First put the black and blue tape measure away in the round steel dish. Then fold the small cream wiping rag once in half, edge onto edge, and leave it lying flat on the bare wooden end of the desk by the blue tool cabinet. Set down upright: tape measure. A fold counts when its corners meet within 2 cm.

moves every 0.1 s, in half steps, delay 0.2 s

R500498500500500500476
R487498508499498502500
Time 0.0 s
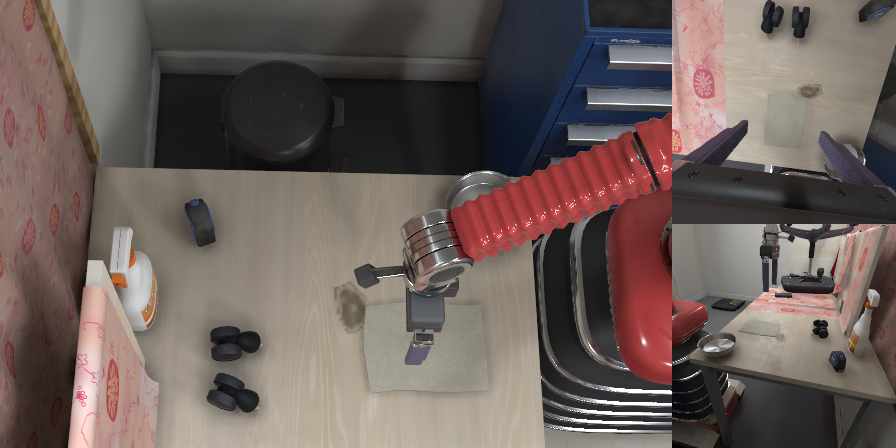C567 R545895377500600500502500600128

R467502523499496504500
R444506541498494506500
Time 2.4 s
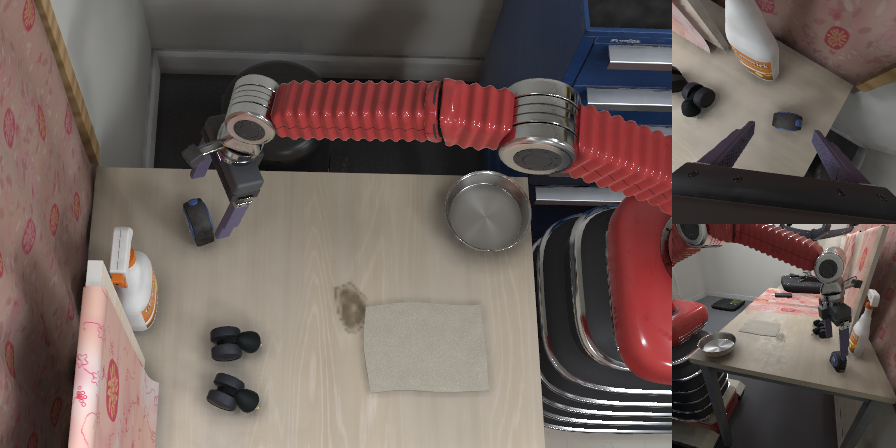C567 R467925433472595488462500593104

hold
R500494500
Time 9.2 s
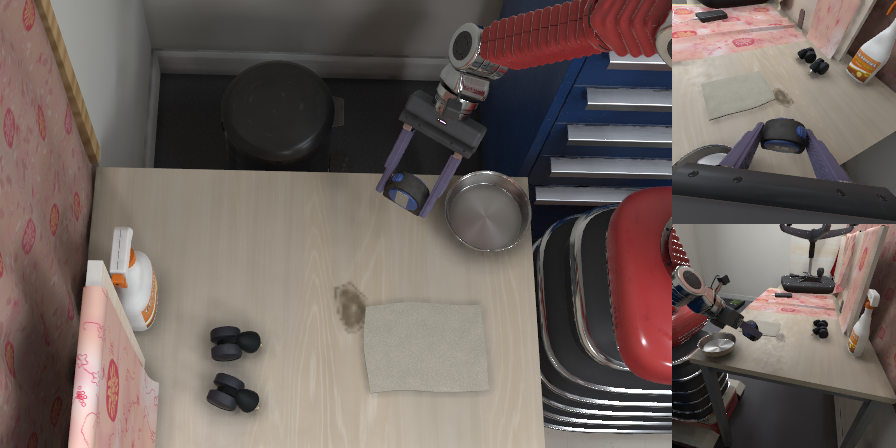C567 R552922434463571440414499552072

R613502495500482500500
R606514499499484497500
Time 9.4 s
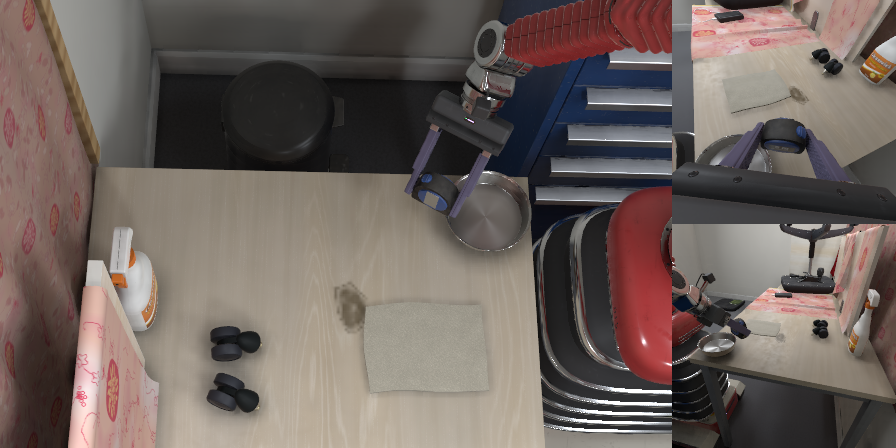C567 R564922434466571438412499547072

R590526502499484497500
R558534502501486498500
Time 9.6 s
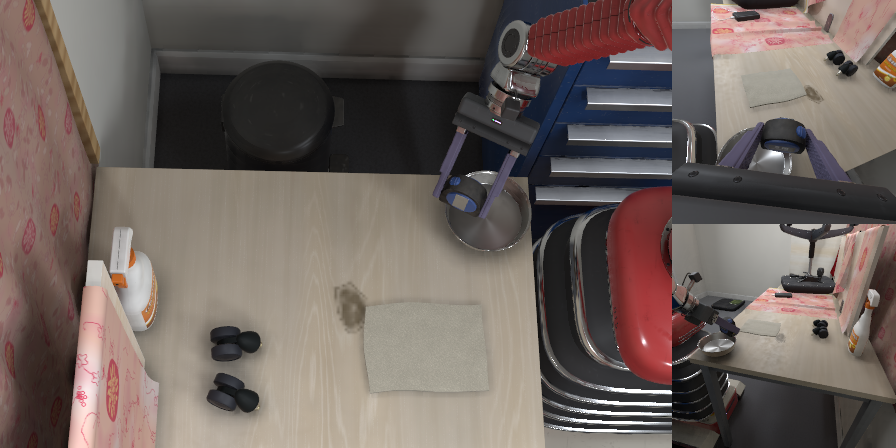C567 R575924433470570436409499542072

R527534501501488498500
R508520501
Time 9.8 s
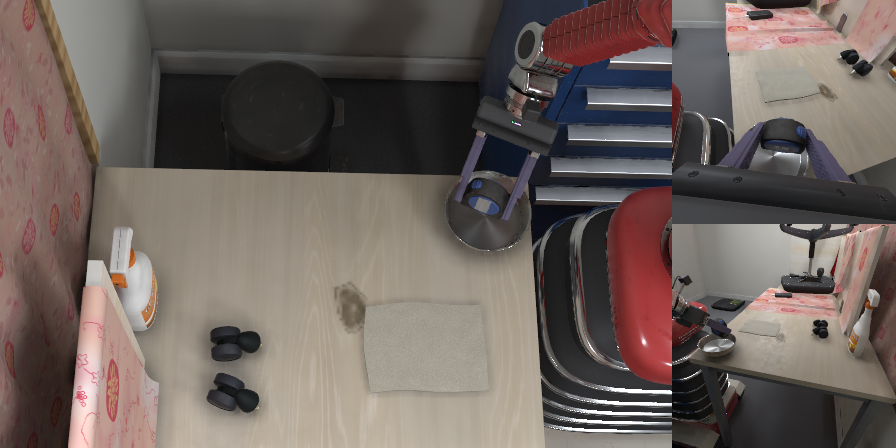C567 R582928433473570434407499537072

R502504501
hold
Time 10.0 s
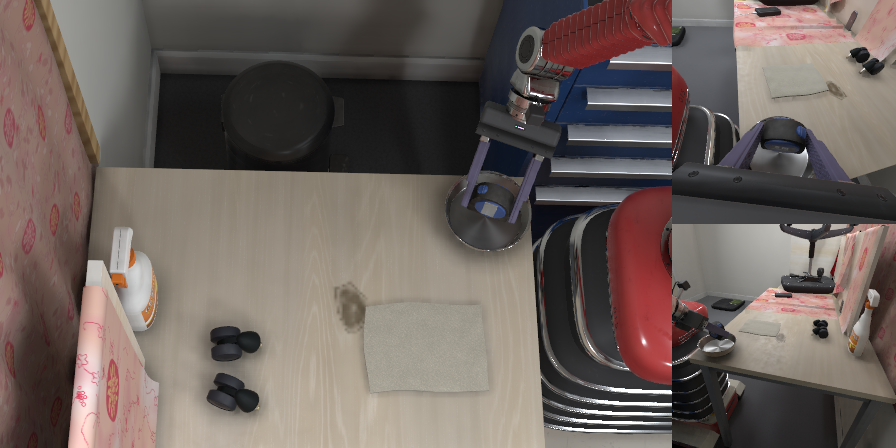C567 R583930433475570433406500534072

hold
hold
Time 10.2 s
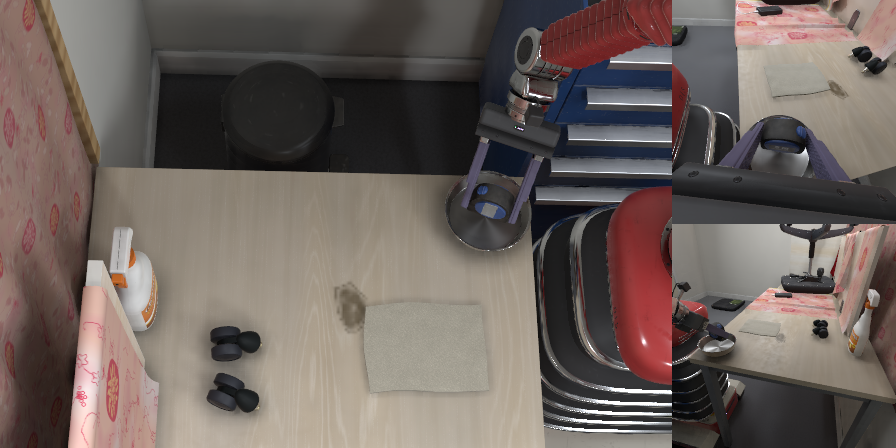C567 R583931433475571434406500534072

hold
R499496502
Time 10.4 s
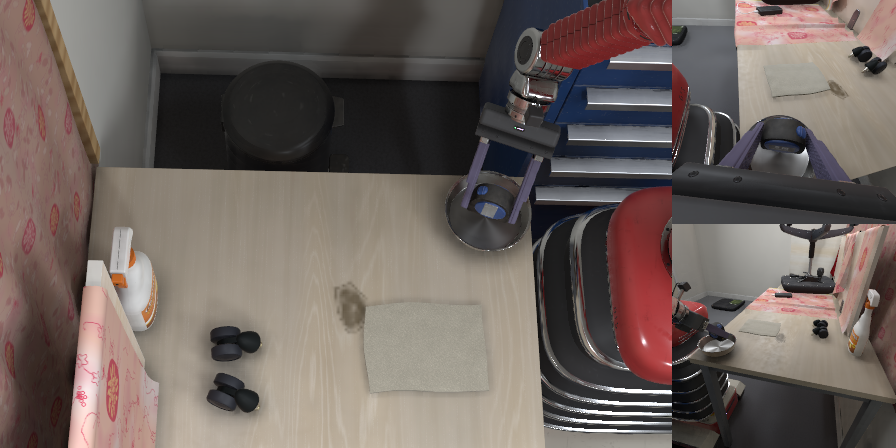C567 R583931433476571434406500534072

hold
hold
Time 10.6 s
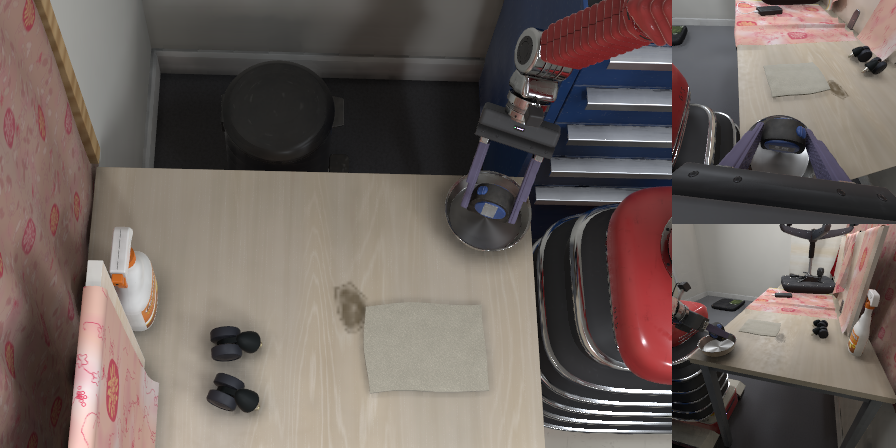C567 R583931433476571434406500534072

R502518501
R501538503
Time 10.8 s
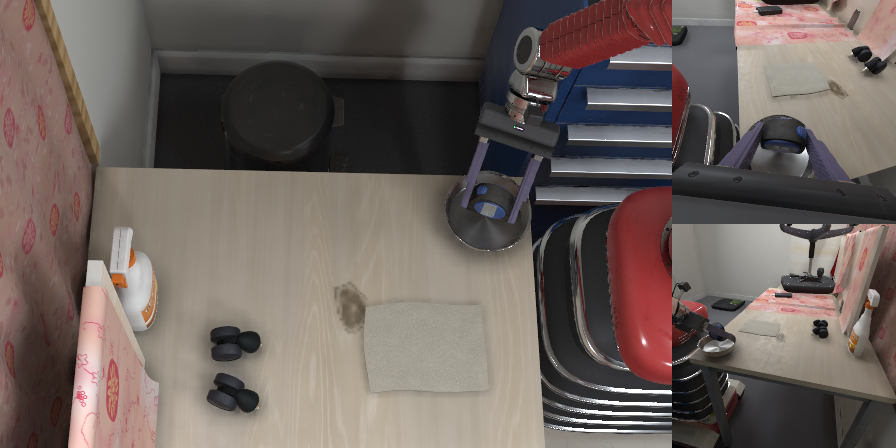C567 R583931433476571434406500534072

R501542503
R501534503
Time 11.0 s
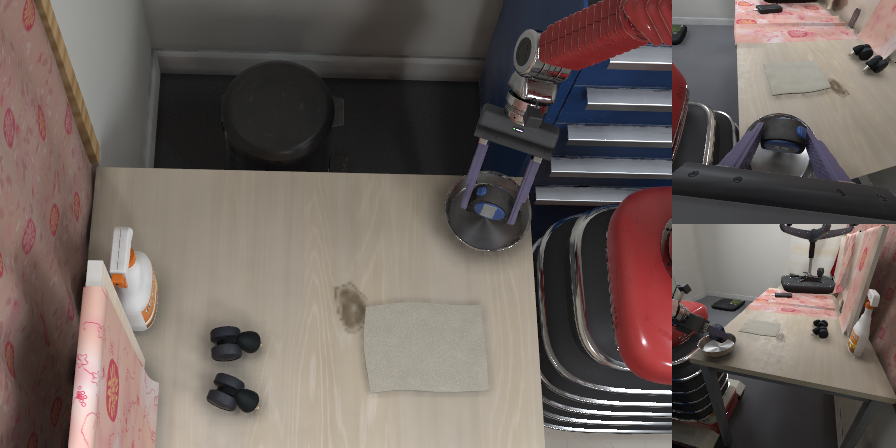C567 R583935434476571433406500534072

R503528503
R503520503
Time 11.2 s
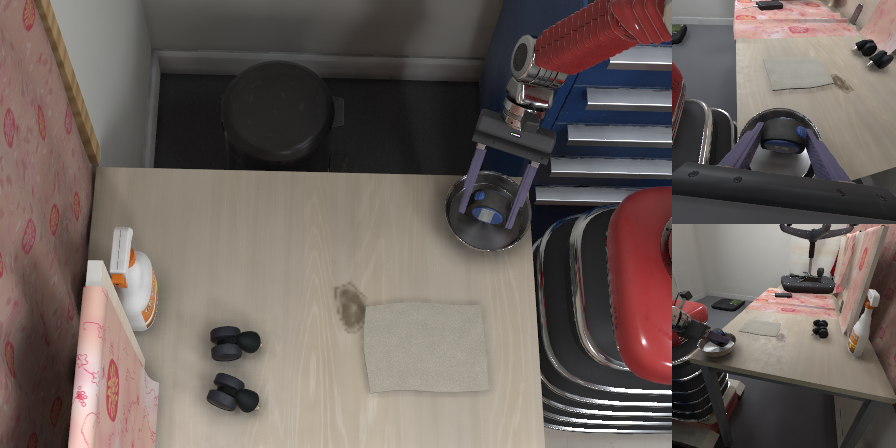C567 R583939434476571433406500534072

R501510503
hold
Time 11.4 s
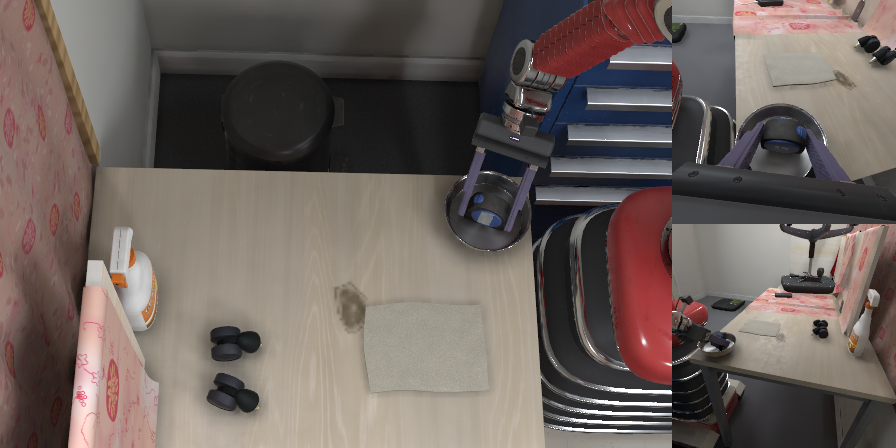C567 R583941434476570433406500534072

hold
R500496500500500500500
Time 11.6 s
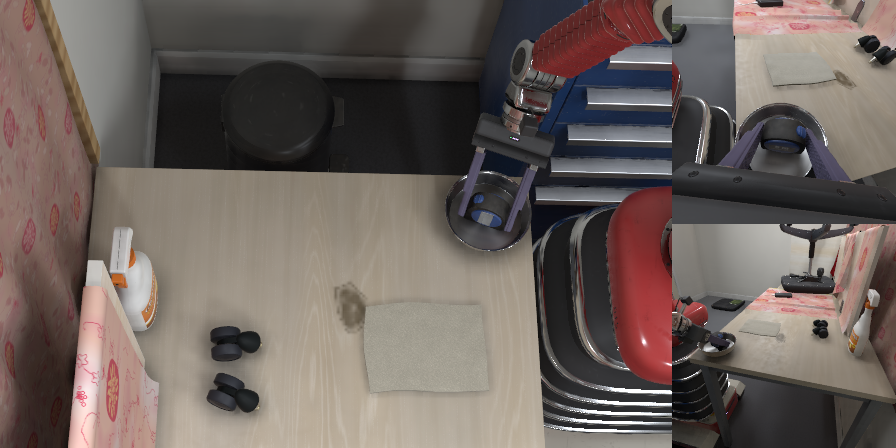C567 R583941434476570433406500534072

hold
hold
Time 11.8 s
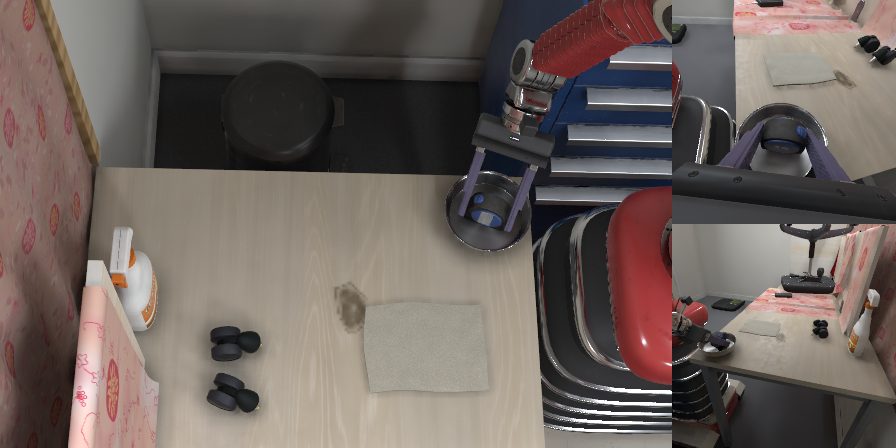C567 R583941434476570433406500534072

hold
hold
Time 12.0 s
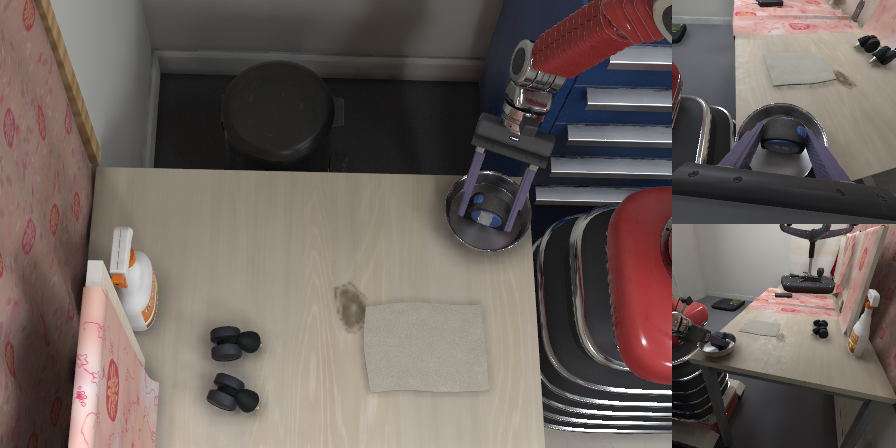C567 R583941434476570433406500534072

hold
hold
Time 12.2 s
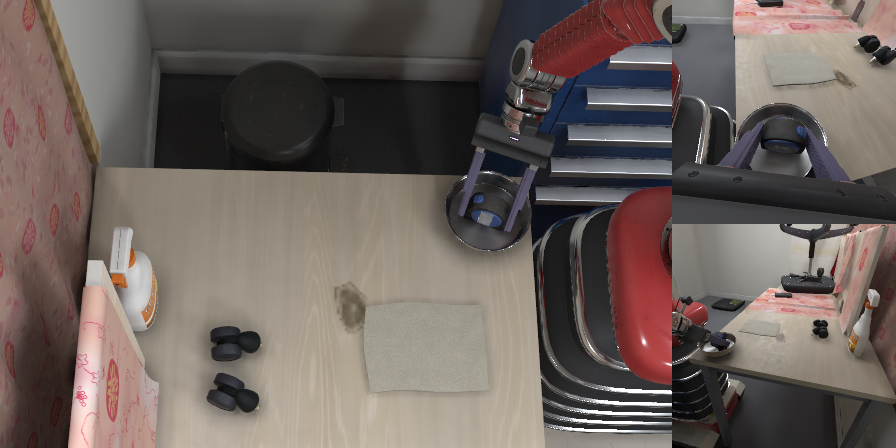C567 R583941434476570433406500534072

hold
hold
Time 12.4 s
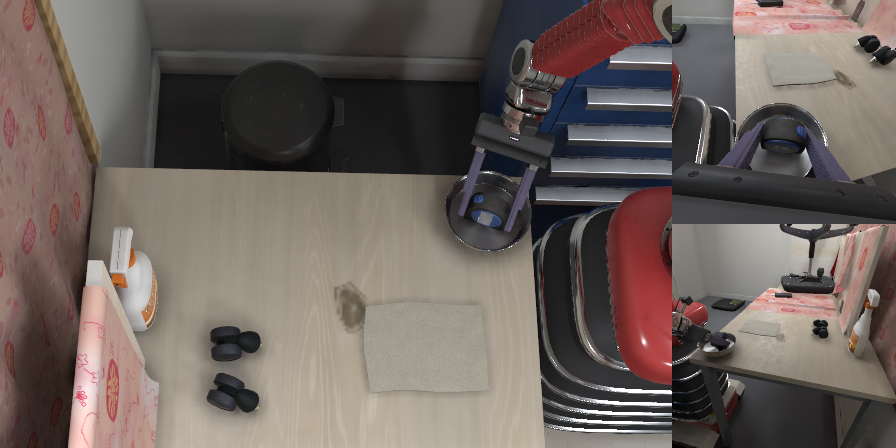C567 R583941434476570433406500534072

R500498500500500500517
hold
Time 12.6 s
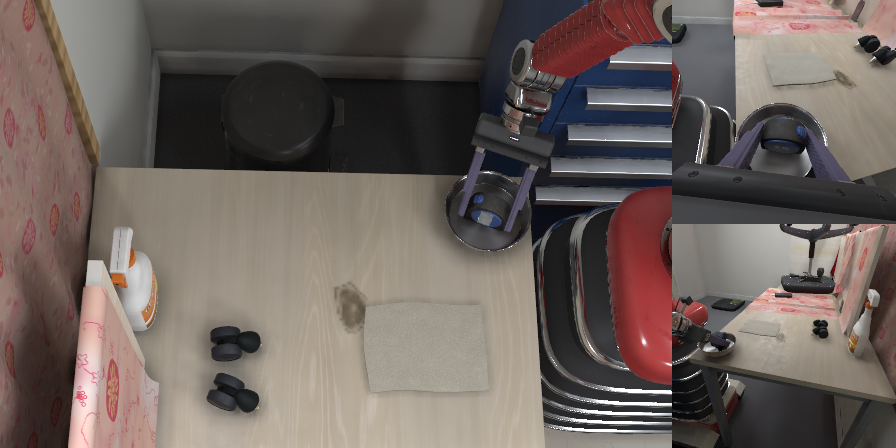C567 R583941434476570433406500534072

hold
hold
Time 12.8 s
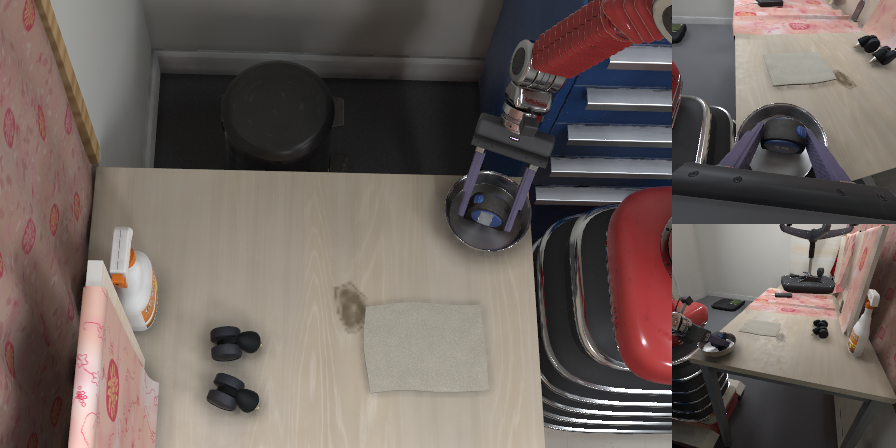C567 R583941434476570433406500534072

hold
hold
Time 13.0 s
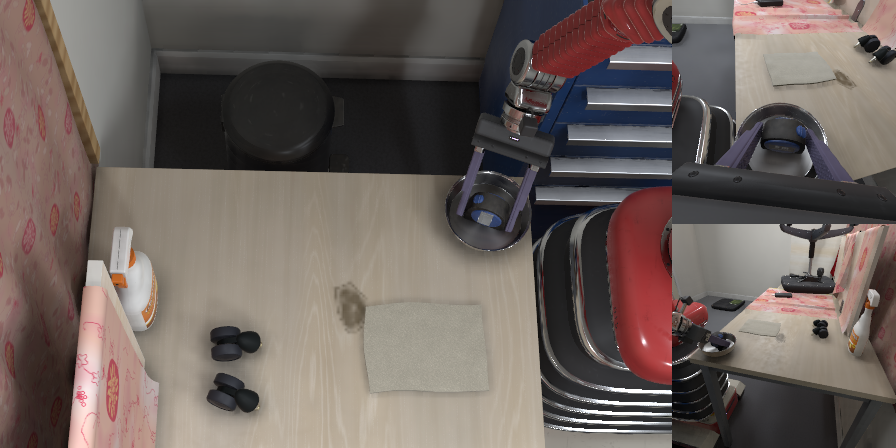C567 R583941434476570433406500534085

hold
hold
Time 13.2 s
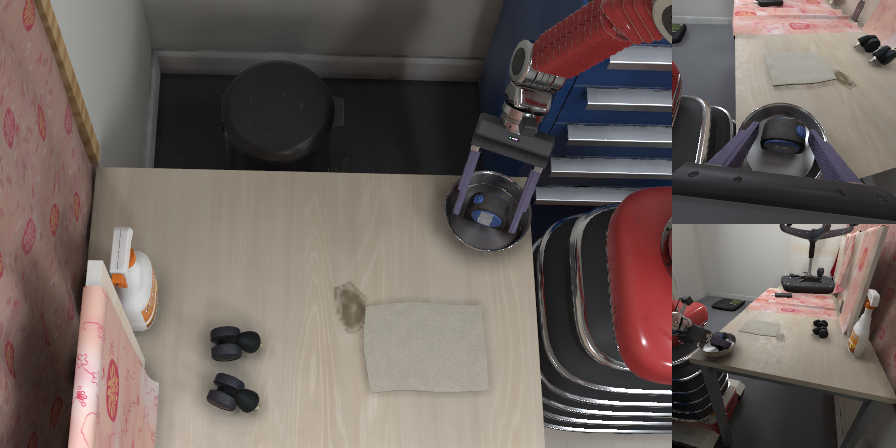C567 R583941434476570433406500534089

R506482513
R514464528502500501500
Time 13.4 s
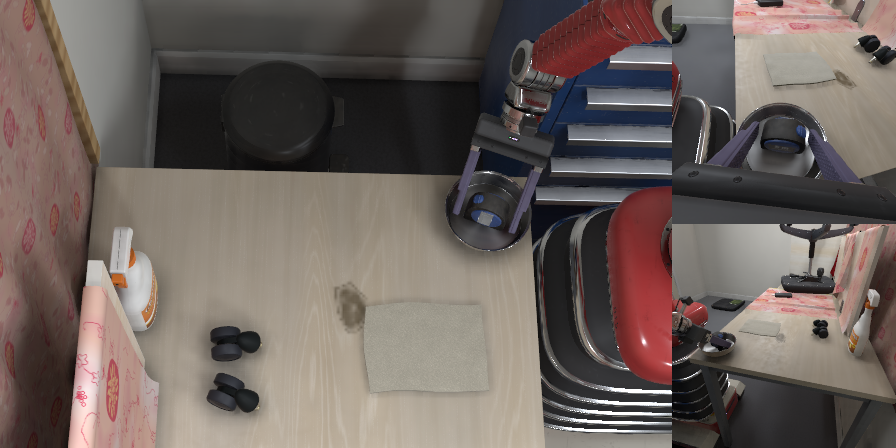C567 R583941434476570433406500534089

R519442538509498499500
R518432533517494499460
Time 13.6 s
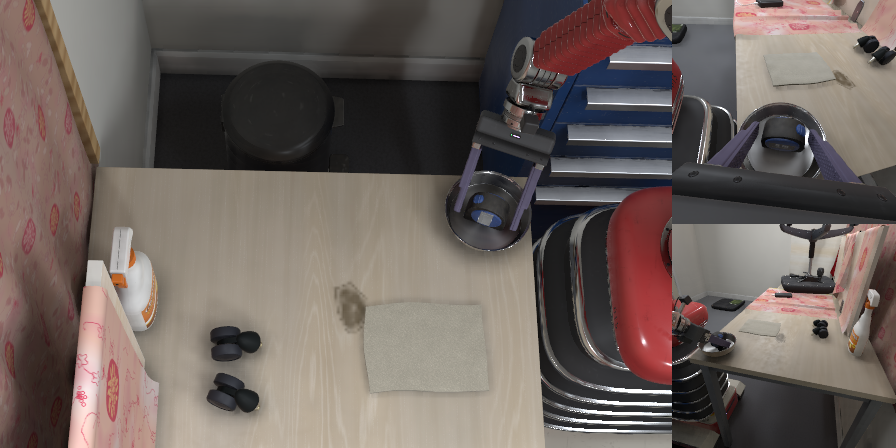C567 R584938437475571434406500535089

R511440493523490499460
R501460448526488498460
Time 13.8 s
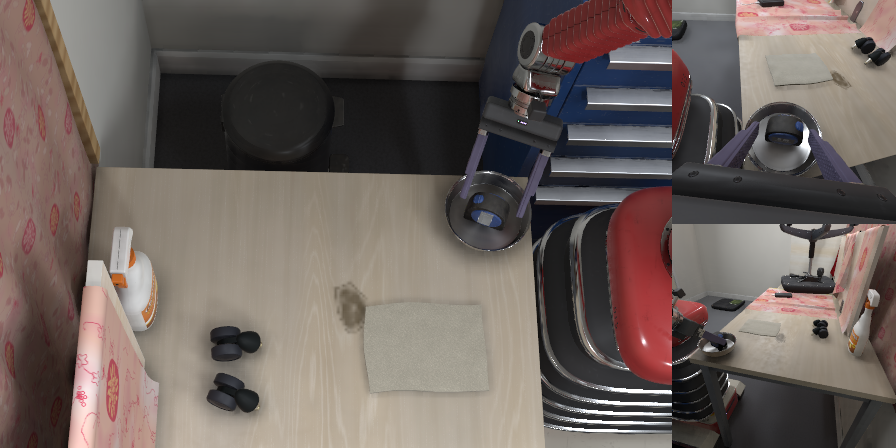C567 R586931441477574437406498533089

R494476416526488498500
R493482407525490500500
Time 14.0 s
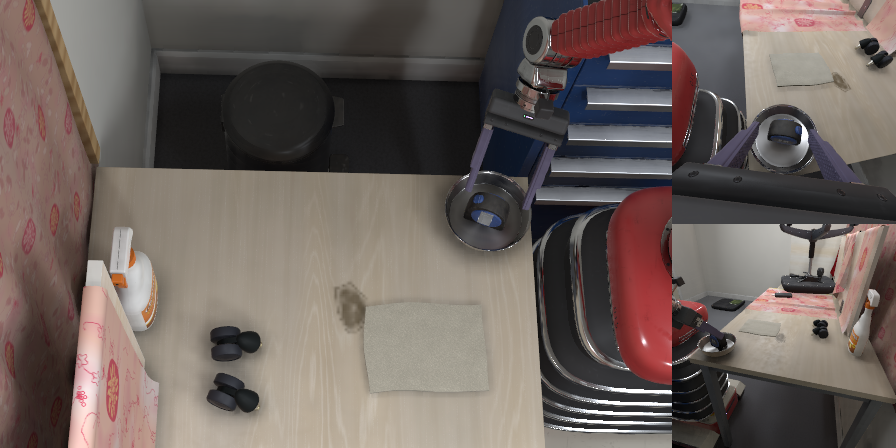C567 R587927436480580444404496529089

R494486403523490501460
R494488403521490501460
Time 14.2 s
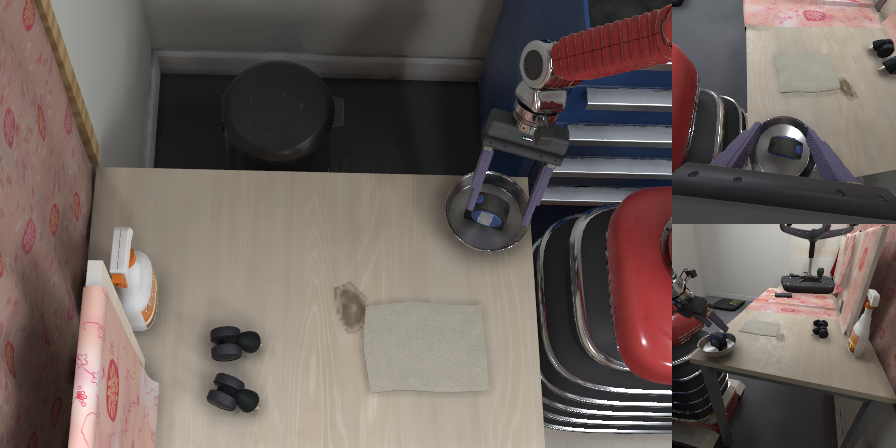C567 R586926426482586451403494524074

R493490407522492499500
R490490408522492499500
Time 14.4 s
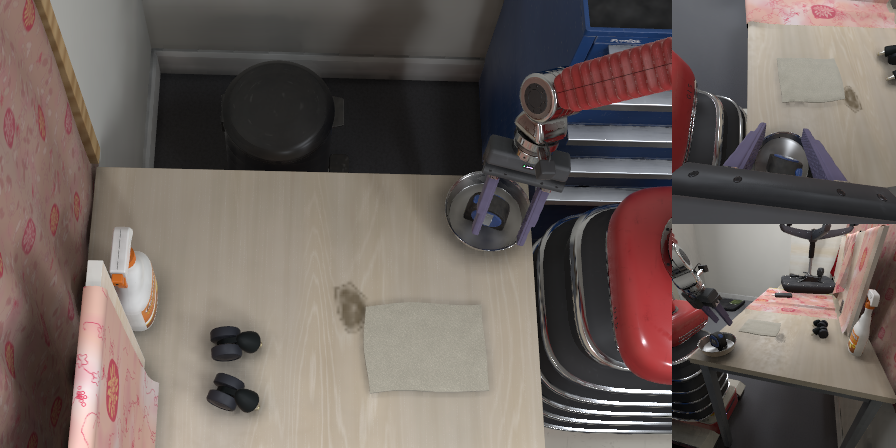C567 R585925416484589458402492520056

R490490410521492501500
R490490410521490501500
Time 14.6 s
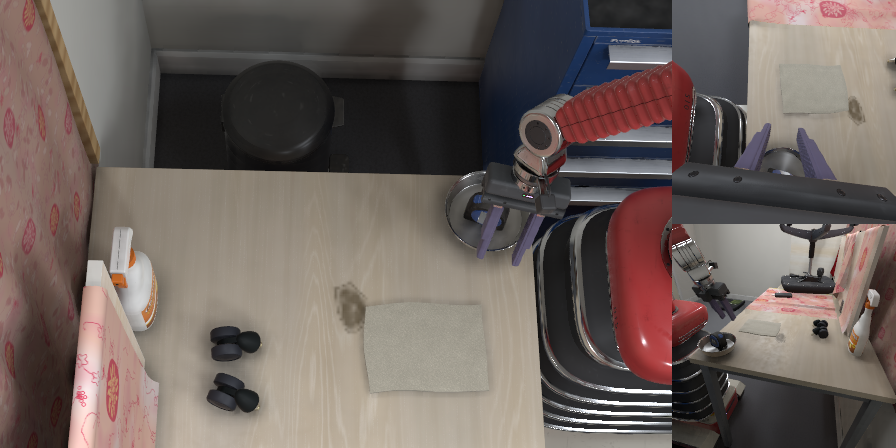C567 R584924406486593466402491517038

R492492411521490501500
R490498410523490499500
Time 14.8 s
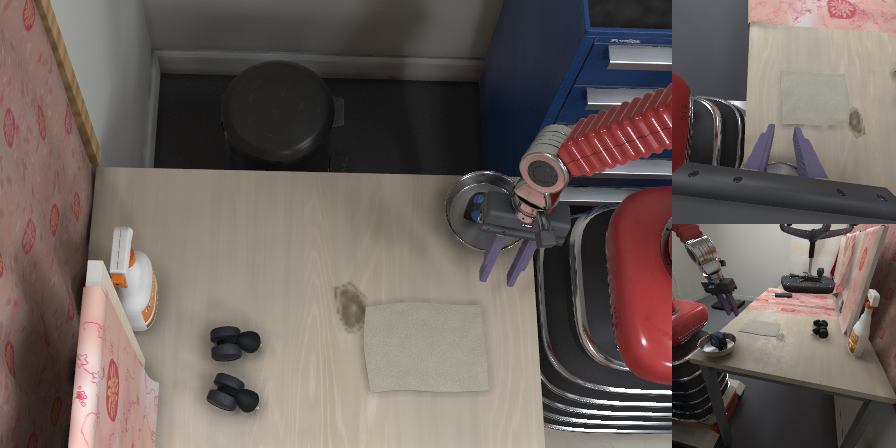C567 R583923397487595473401490512034

R491512419525490500500
R493542445526488498500
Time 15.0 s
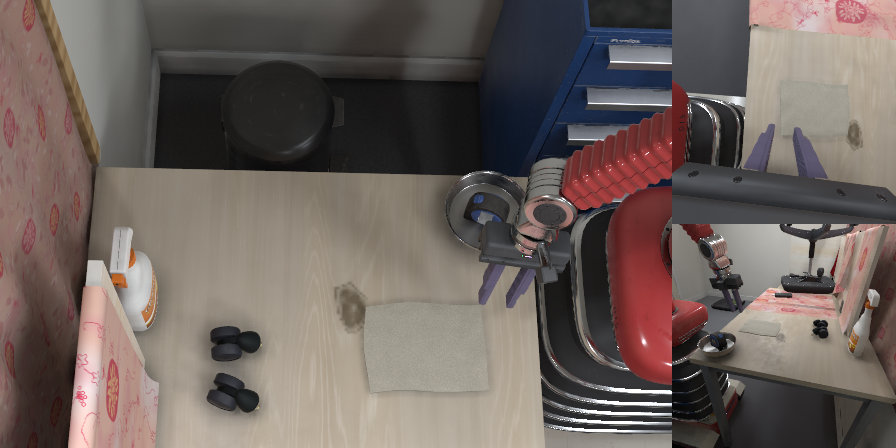C567 R582923388488597481401489508034

R497564472523490499500
R497560491517492499500
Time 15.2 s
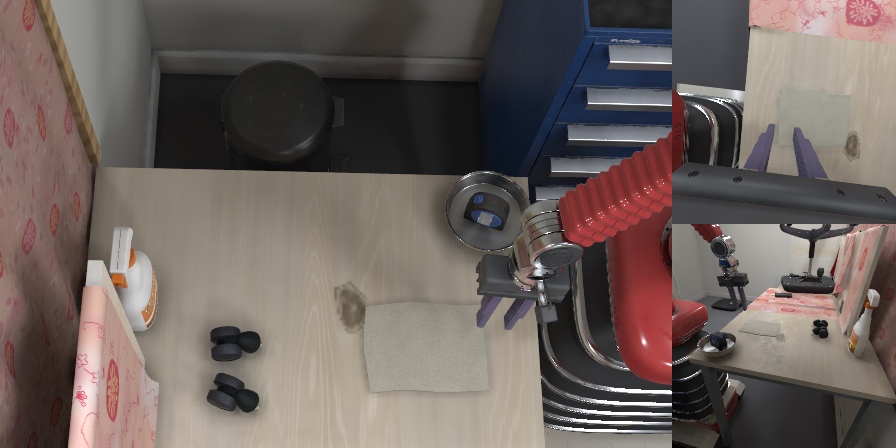C567 R581927381489599491401489503034

R498540499511496499500
R499518502
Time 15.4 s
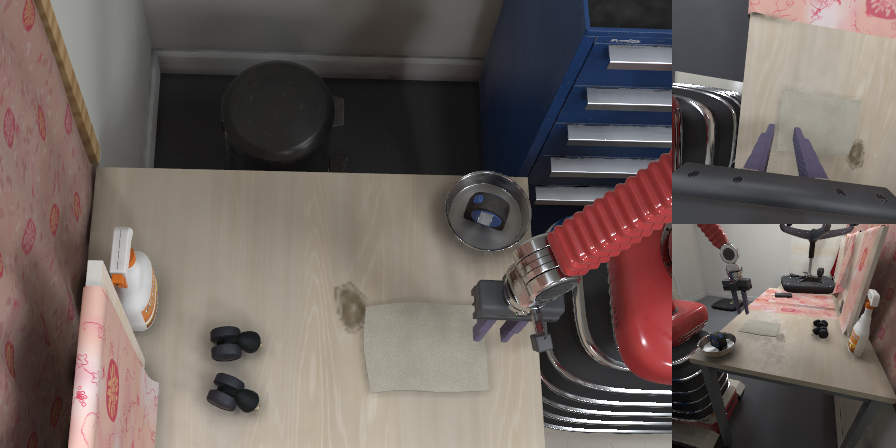C567 R581934380489599498401489499034

R500504500502500501500
hold
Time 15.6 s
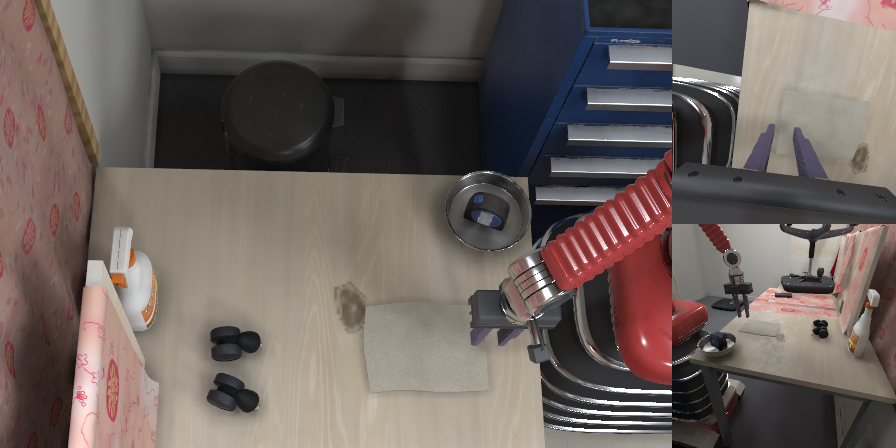C567 R580937380490599500401490498034

hold
R500502500
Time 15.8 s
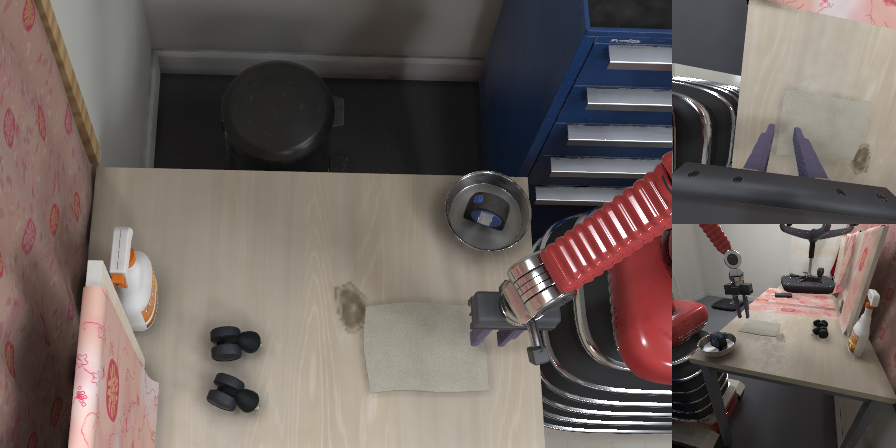C567 R580937380490599500401490498034

R500522500
R498542499
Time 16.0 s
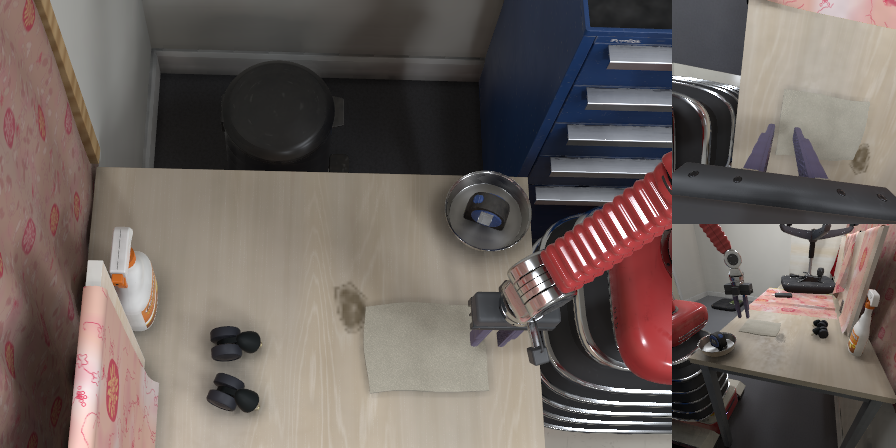C567 R580937380490599500401490498034

R499548497
R499542497
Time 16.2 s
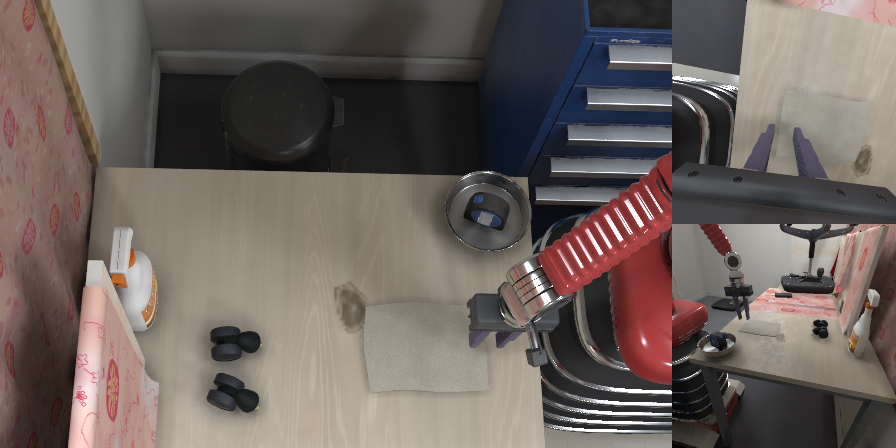C567 R580942380490599500401490498034

R501524498
R500508500
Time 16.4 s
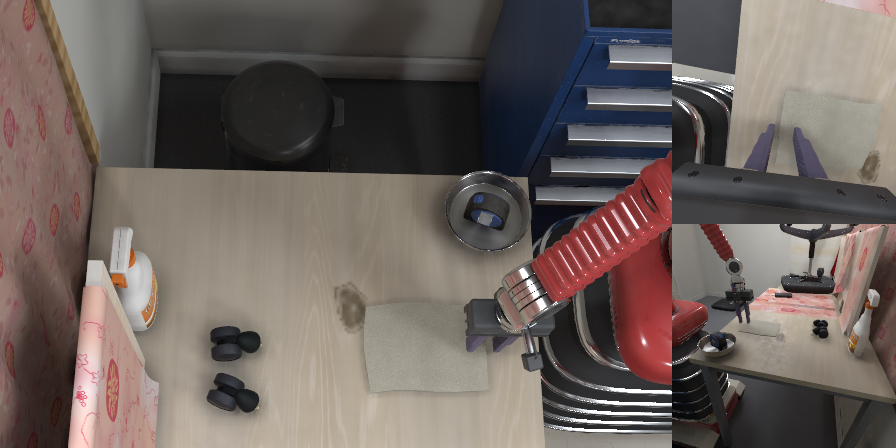C567 R580947380490599500401490498034

R500500500
R500500500500500500466
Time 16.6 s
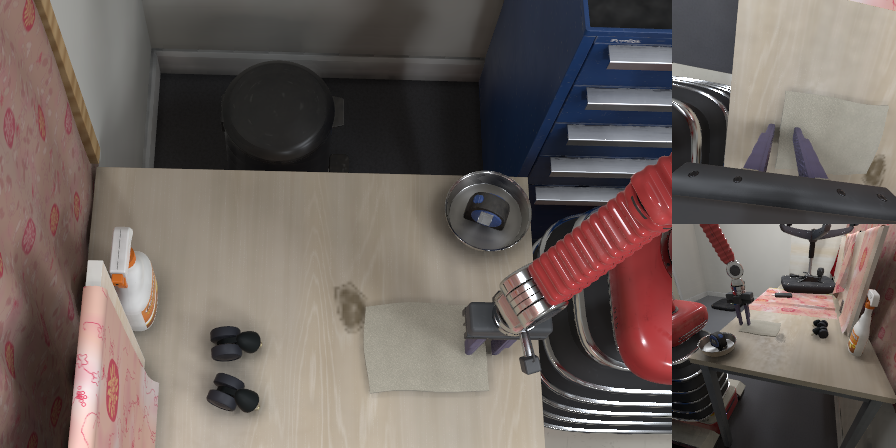C567 R580948380490599500401490498034

hold
hold
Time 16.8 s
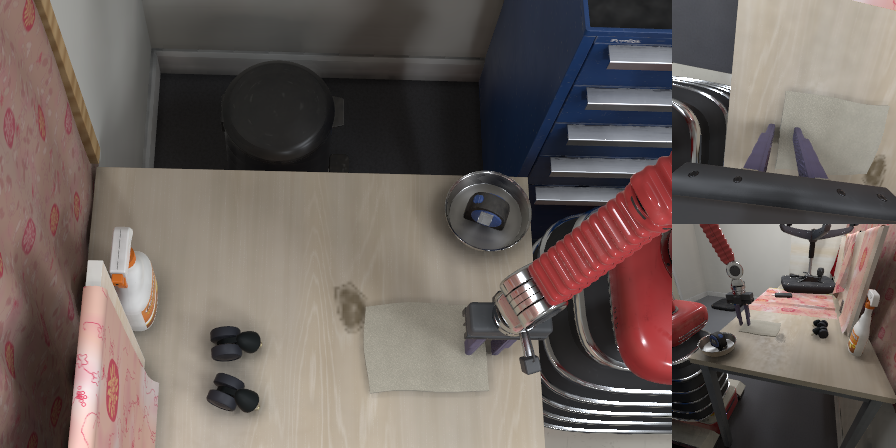C567 R580948380490599500401490498033

hold
hold
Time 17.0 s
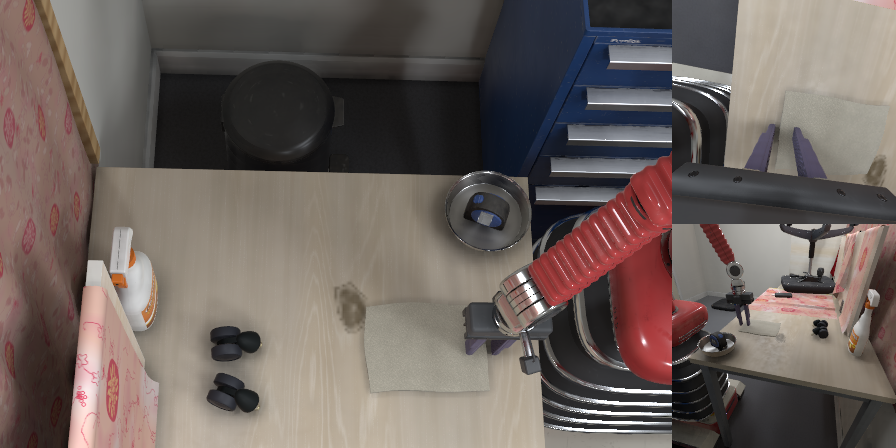C567 R580948380490599500401490498022

R500500500
hold
